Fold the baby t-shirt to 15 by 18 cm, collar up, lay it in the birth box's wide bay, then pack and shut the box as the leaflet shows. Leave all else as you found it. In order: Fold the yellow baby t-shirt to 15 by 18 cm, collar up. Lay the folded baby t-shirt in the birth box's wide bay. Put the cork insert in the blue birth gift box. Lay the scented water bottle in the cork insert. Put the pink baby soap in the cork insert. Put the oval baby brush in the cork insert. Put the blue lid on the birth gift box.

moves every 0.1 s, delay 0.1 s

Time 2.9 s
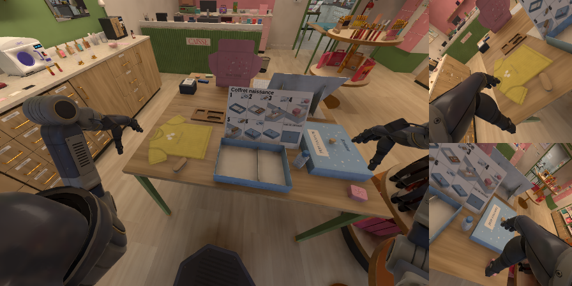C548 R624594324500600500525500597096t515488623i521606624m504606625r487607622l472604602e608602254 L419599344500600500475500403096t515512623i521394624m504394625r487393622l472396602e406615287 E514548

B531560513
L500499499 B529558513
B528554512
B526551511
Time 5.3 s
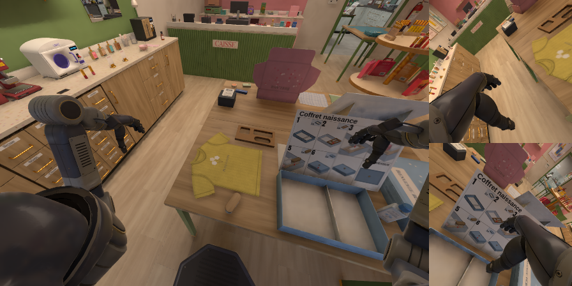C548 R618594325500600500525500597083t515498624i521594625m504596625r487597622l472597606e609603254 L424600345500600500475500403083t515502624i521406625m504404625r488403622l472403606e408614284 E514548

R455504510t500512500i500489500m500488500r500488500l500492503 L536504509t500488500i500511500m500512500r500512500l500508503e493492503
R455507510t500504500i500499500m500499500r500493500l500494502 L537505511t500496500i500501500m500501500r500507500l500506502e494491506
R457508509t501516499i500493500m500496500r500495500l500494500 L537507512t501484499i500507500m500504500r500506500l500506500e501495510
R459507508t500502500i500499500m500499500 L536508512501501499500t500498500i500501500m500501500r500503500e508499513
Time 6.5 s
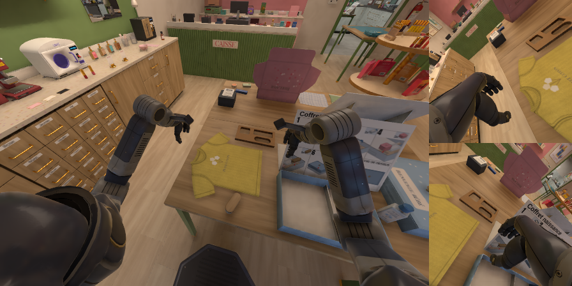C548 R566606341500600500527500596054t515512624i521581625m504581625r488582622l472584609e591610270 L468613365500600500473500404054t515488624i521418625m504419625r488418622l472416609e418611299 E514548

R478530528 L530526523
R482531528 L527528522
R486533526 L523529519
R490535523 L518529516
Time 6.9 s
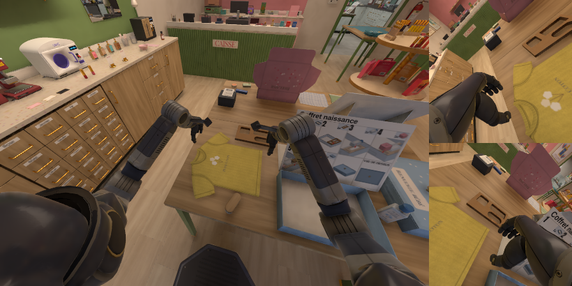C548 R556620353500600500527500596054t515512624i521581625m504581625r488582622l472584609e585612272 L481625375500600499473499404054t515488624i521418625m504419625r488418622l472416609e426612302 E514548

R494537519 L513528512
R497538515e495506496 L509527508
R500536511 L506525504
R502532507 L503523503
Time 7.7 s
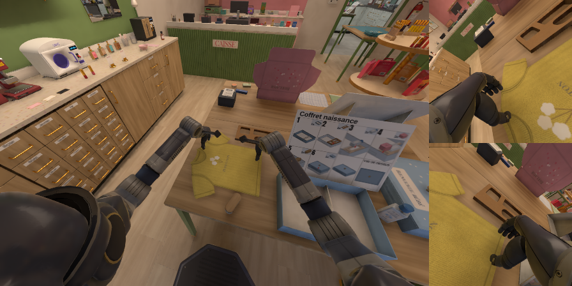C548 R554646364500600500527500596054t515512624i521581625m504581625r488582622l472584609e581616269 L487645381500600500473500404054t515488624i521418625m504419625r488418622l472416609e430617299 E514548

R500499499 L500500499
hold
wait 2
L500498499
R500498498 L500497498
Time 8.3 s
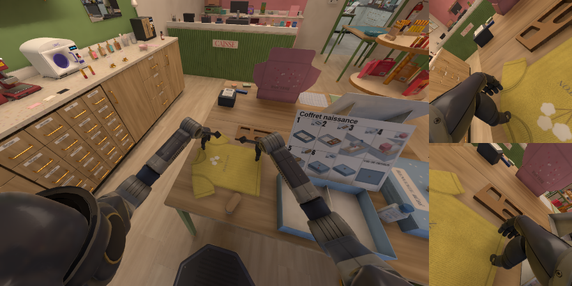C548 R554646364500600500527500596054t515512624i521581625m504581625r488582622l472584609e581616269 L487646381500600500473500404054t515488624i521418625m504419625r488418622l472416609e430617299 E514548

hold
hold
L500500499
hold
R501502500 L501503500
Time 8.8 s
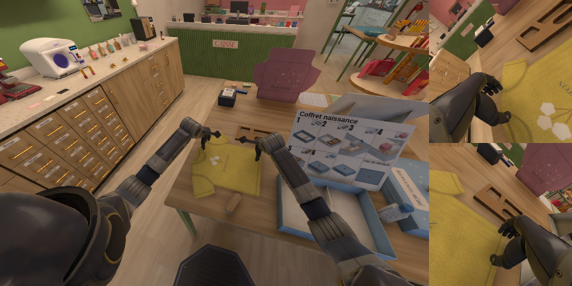C548 R554646364500600500527500596054t515512624i521581625m504581625r488582622l472584609e581616269 L487645381500600500473500404054t515488624i521418625m504419625r488418622l472416609e430617299 E514548

R501506500501500500500 L501508502
R501510500 L501511503501500500500
R502511500501500499500 L501512501502500500500
R502508500 L501510500
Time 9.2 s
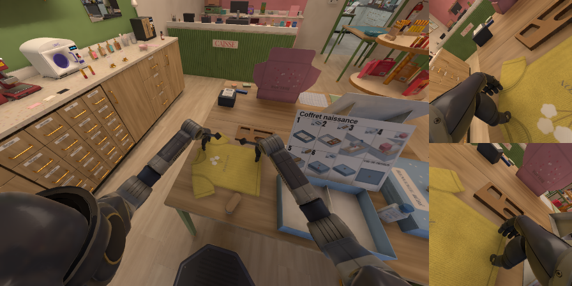C548 R555650364501600501527499596054t515512624i521581625m504581625r488582622l472584609e580618268 L488650382500600501473501404054t515488624i521418625m504419625r488418622l472416609e431618298 E514548

R501503499501500500500
hold
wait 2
R500500499 L500500499
R500501499 L500501499
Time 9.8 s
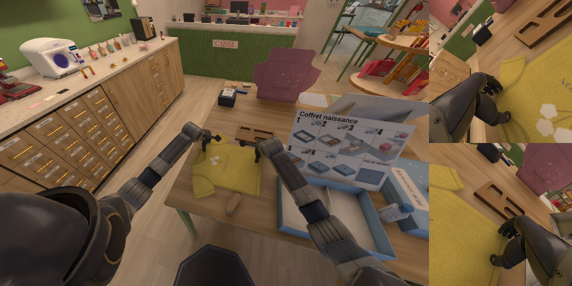C548 R555651364501600502527498596054t515512624i521581625m504581625r488582622l472584609e580618267 L488651383500600502473502404054t515488624i521418625m504419625r488418622l472416609e431618298 E514548

R500502499 L500503499
R500503499 L500503499
R500504499 L500504499
L500504499t501500501
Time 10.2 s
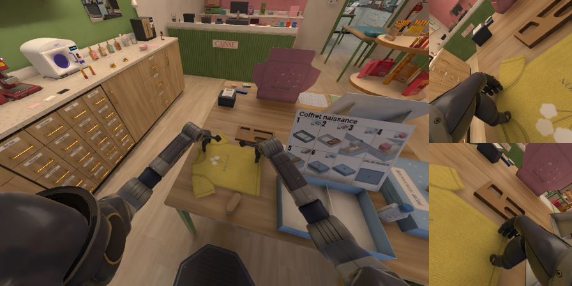C548 R555651365501600502527498596054t515512624i521581625m504581625r488582622l472584609e580618268 L488651383500600502473502404054t514488624i521419625m504419625r488418622l472416609e432618298 E514548

hold
Rt501500501
hold
Rm500501500
hold
Rt500505500i500495500m500495500r500495500l500494500 Lt501495500i500505500m500505500r500505500l500506500
L500504499
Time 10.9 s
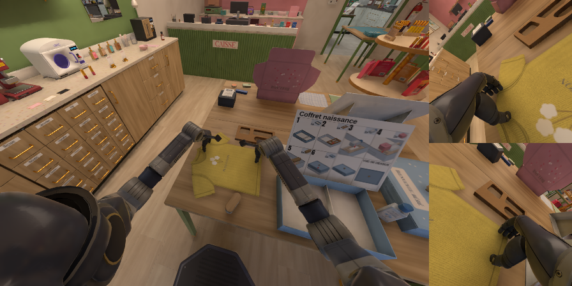C548 R555651365501600502527498596053t515512625i521581625m504581625r488581622l472583609e580618268 L488651383500600501473501404053t514488625i521419625m504420625r488419622l472417609e432618299 E514548

R500503499i500495500m500495500r500495500l500494500 L500503499i500505500m500505500r500505500l500506500
Ri500495500m500495500r500495500l500494500 Li500505500m500505500r500505500l500506500
Rt500504500i500495500m500495500r500495500l500494500 Li500505500m500505500r500505500l500506500
Rt501500500i500495500m500495500r500495500l500494500 Lt500495500i500505500m500505500r500505500l500506500
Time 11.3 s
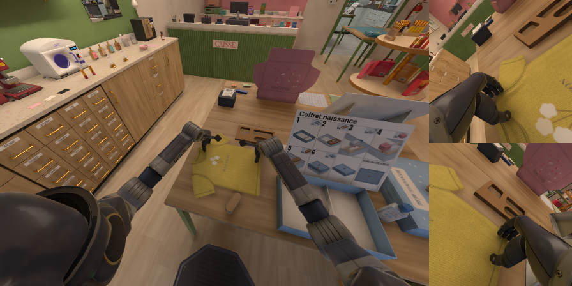C548 R555651365500600501527498596045t514513625i521574625m504573625r488574622l472574609e580618268 L488651383500600501473501404045t515486625i521426626m504427625r488426622l472426609e432618299 E514548

Ri500495500m500495500r500495500l500494500 Li500505500m500505500r500505500l500506500
Ri500495500m500495500r500495500l500495500 Lt501494500i500506500m500505500r500505500l500505500
Ri500494500m500495500r500495500l500495500 Lt501493500i500506500m500505500r500505500l500505500
Rt500501500i500494500m500495500r500495500l500495500 Li500506500m500505500r500505500l500505500
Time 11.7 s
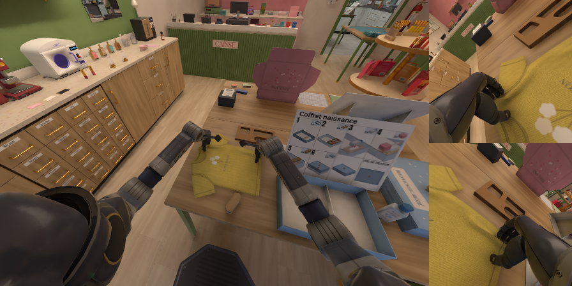C548 R555651365501600502527498596040t515513625i521568626m504567625r488568622l472567609e580618268 L488651383500600501473502404036t514484625i521432626m504433625r488432622l472433609e432618299 E514548

Ri500494500m500495500r500495500l500495500 Lt501493500i500506500m500505500r500505500l500505500
Ri500494500m500495500r500495500l500495500 Lt500492500i500506500m500505500r500505500l500505500
Ri500494500m500495500r500495500l500495500 Lt500492500i500506500m500505500r500505500l500505500
Ri500494500m500495500r500494500l500495500 Lt500491500i500506500m500505500r500505500l500505500
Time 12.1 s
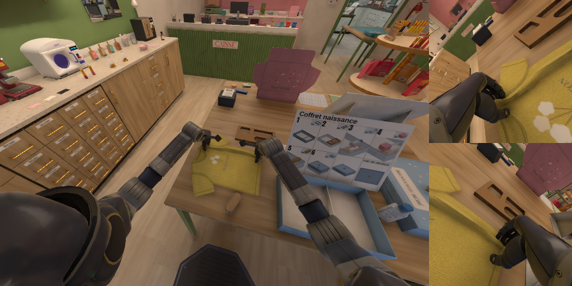C548 R555651365501600502527498596033t515513625i521560626m504561625r488562622l472561609e580618268 L488651383500600502473502404024t514478625i521439626m504439625r488438622l472439609e432618299 E514548

Ri500494500m500495500r500494500l500495500 Lt501491499i500507500m500505500r500505500l501505500
Ri500493500m500495500r500494500l501495500 Lt501490499i500507499m500505500r500505500l501505500
Ri500493500m500495500r500494500l501495500 Lt501491499i500507499m500505500r500505500l500505500
Ri500493499m500495500r500494500l500495500 Li500506499m500505500r500505500l500505500
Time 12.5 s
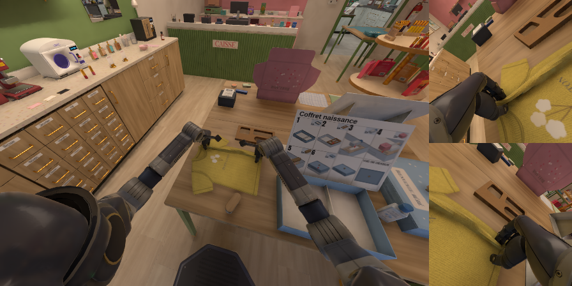C548 R555651365501600502527498596027t515513625i521553626m504555625r488554622l473555609e580618268 L488651383500600502473502404008t515469625i521447625m504446626r488445622l472445609e432618298 E514548

Ri500493498m500495500r500494500l500495500 Lt500494500i500505500m500505500r500505500l500505500
Rm500495500r500495500l500496500 Lt500494500i500505499m500506500r500506500l500504500
Rm500495500 Lt500497499i500503499m500503499r500505500
Rt501519498i499495498m500498499 Lt501485496i499507498m500505498
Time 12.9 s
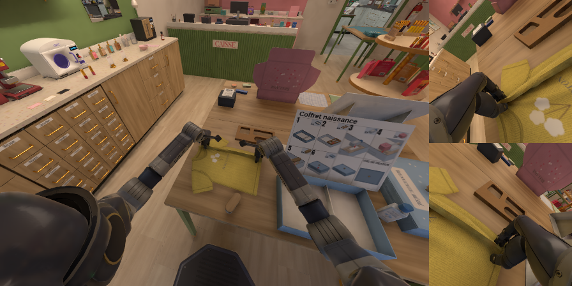C548 R555651365501600502527498596020t515513625i521547624m504548625r488548622l472550609e580618268 L488651383501600502473502404002t515468625i521451625m504450626r488451622l472450609e432618298 E514548

Rt502534493i498488495m500495497 Lt503471489i498514494m501508496
Rt504545486i498483491m501492495 Lt505460481i497520490m501511494
Rt504535486m501490495
Rt503534486 Lt505461481m500511494
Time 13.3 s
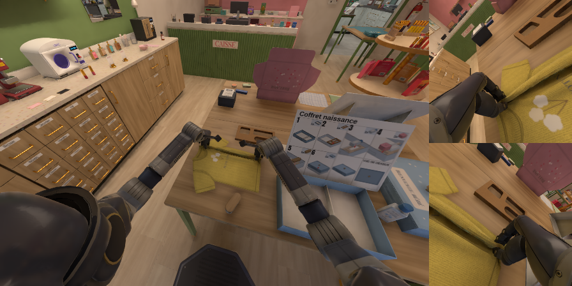C548 R555652365501600502527498596000t516529623i521545624m505545623r488547622l472549609e580618268 L488651383500600502473502404000t515465625i522451625m506451626r488453622l472451609e432618298 E514548

Ri497483491m500492496
Rt504534485 Li497521489
Rt504534485 Lm498512494
Rt504535485 Li497522489
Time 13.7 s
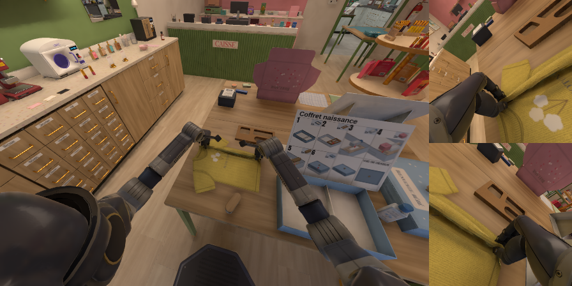C548 R555652365501600502527498596000t516530624i521545624m503544623r488547622l472549609e580618268 L488651383500600502473502404000t515465625i521450626m507451626r488453622l472451609e432618298 E514548

Ri497483491
hold
L500502499
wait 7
R500497498 L500497498
R500491498 L500492498
R500484498501500500500 L499484498501500500500
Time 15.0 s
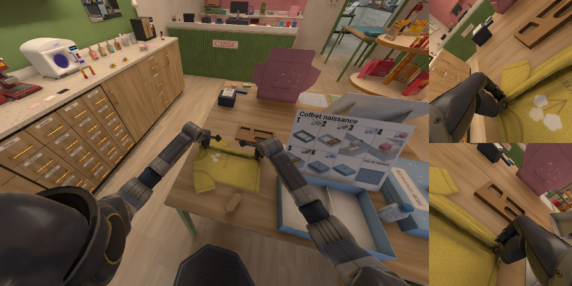C548 R555650364501600502527498596000t516531624i521546624m503544623r488547622l472549609e580618268 L488650382500600502473502404000t515465625i521450626m507451626r488453622l472451609e431618298 E514548

R500478497502500499500 L499477498
R500474497503500499500 L499475498502500499500
R500474498503500499500 L499475498503500499500
R499476498504500499500t503534484 L499476499505500499500
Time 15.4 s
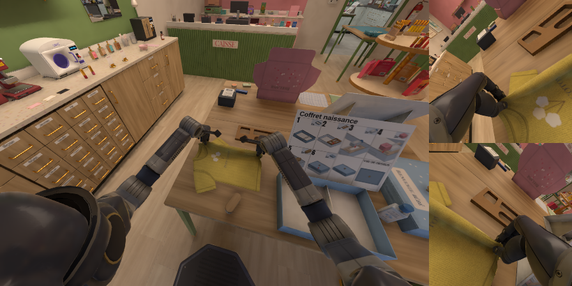C548 R555640364502600506527494596000t516531624i521546624m503544623r488547622l472549609e581617269 L488640382501600505473505404000t515465625i521450626m507451626r488453622l472451609e430617299 E514548

R498476499505500499500 L499476500506500499500
R500476499507500498500 L500477499507500498500
R500477498508500498500e505498499 L500477498507500498500e495499499
R500480498508500498500 L500479498508500498500e495499498
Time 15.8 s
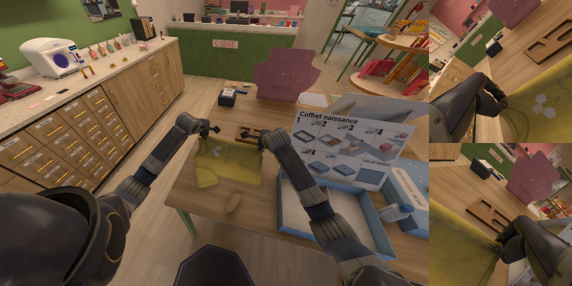C548 R555630364504599515526484595000t516531624i521546624m503544623r488547622l472549609e582616269 L488630382504599515473515405000t515465625i521450626m507451626r488453622l472451609e429617299 E514548

R501481499507500498500 L500481498508500498500
R500486498506500498500 L501486497506500498500
R500490497504500499500 L500490498504500499500
R500495498502499500500 L500494499
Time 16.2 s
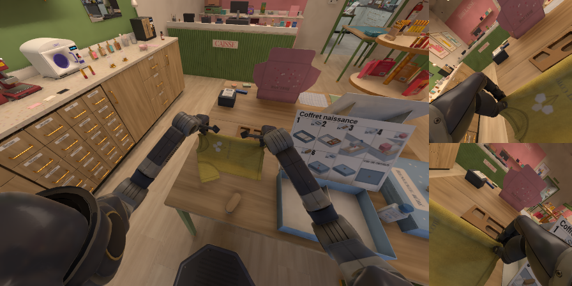C548 R555623364507597524526475593000t516532624i521546624m503544624r488547622l472549609e583617268 L488623382506597524474525407000t515465625i521450626m507450626r488453622l472451609e428618297 E514548

hold
R500500499
hold
hold
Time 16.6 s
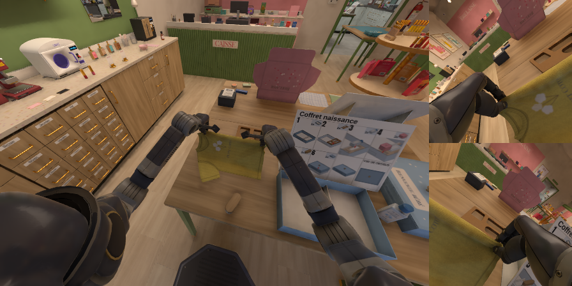C548 R555623364507597525525474593000t516532624i521546624m503544624r488547622l472549609e583617267 L488623382506597524474525407000t515465625i521450626m507450626r488453622l472451609e428617297 E514548

hold
hold
hold
R500494500502500499500 L500494499502500499500
R500487501504500498500 L500487499505500498500
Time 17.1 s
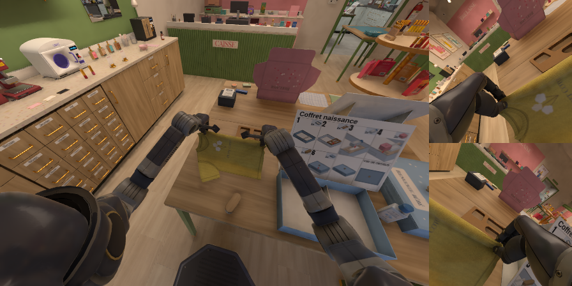C548 R555623364507597525525474593000t516532623i521546624m503544624r488547622l472549609e583617267 L488623382506597524474525407000t515465625i521450626m507450626r488453622l472451609e428617297 E514548

R500478503507500498500 L500479500507500498500m498512493
R500473504509501498500 L501472502508500498500
R501471505509500498500 L503470505509500497500
R502472506509500497500 L504471507510500497500
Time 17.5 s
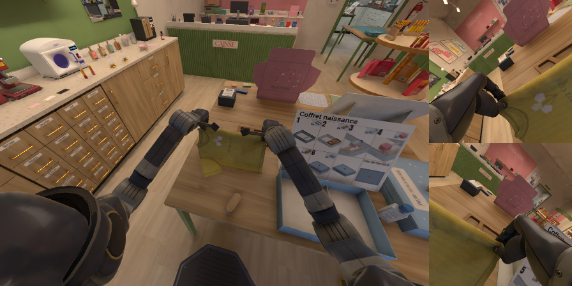C548 R555613366510593535525463590000t516532623i521547624m503544624r488547622l472549609e583615269 L488613384510593535475536410000t516465625i521450626m508451626r488453622l472451609e428617298 E514548

R502472508509500497500 L503473507509500497500e498494507
R502473509509500498500 L502473507509500497500
R503474510509500498500e505491508 L502475507509500498500
R502475510509500498500 L502476507509500498500
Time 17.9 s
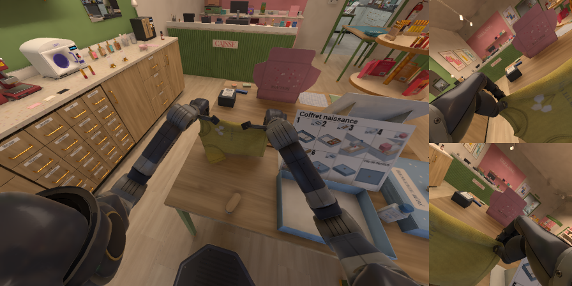C548 R556601371513587547523451584000t516532623i521547625m503544624r488547622l472549609e585612272 L490601388514587547477549416000t516465625i521450626m508450626r488453622l472451609e427614301 E514548

R504477511509500497500 L502477509509500497500
R505479513509500497500 L502478512509500497500
R505480515508500498500 L503478515509500498500
R505480517508500498500t503533485 L505478517509500498500
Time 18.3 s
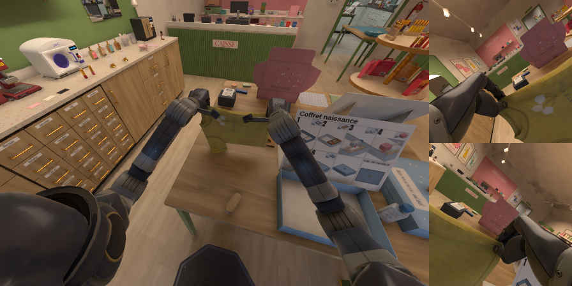C548 R558591377517580558521440577000t516532623i521547625m503544624r488547622l472549609e585608275 L491590394517580558479561423000t516465625i521450626m508450626r488453622l472451609e428612304 E514548

R505481518509500498500 L505479519509500498500
R506481517509500498500 L505480519508500498500
R505483515507500498500 L505482518507500498500e504490510
R504485514506500498500 L505485516507500498500e504491509
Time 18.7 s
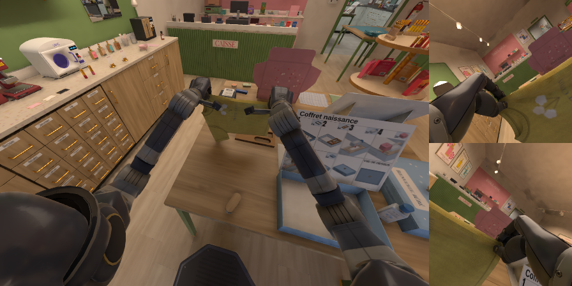C548 R560582385519572567519430569000t516533623i521548625m503544624r488547622l472549609e585605278 L493581403519572567480570431000t516464625i521450626m508450626r488453622l472451609e430608308 E514548

R503488511505500499500 L504490513505499498500
R502493507504500499500 L503494509503500499500
R501496503 L502496504502500499500
hold
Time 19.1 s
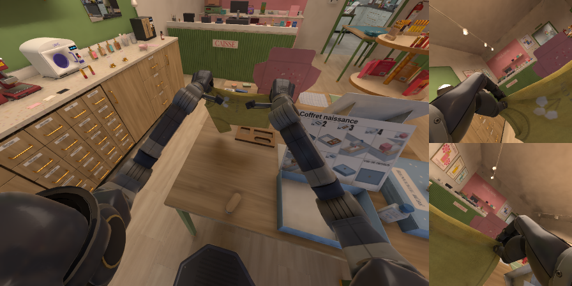C548 R562578390521567571518426564000t516533623i521548625m503544624r488547622l472549609e585604280 L495578408520567571482574435000t516464625i521450626m508450626r488453622l472451609e432607310 E514548

L499499498501500500500
hold
L500500499
hold
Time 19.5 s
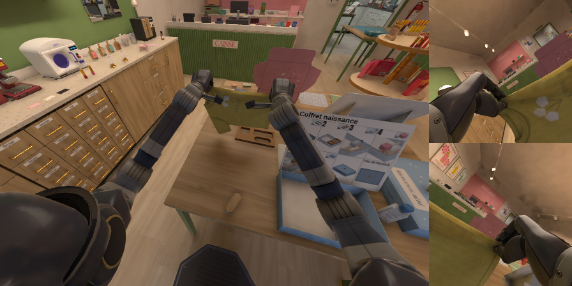C548 R561578390521567572517425564000t516533623i521548625m503544624r488547622l472549609e585604280 L495577409520566572482575436000t516464625i521450626m508450626r488453622l472451609e432607310 E514548

hold
hold
hold
hold
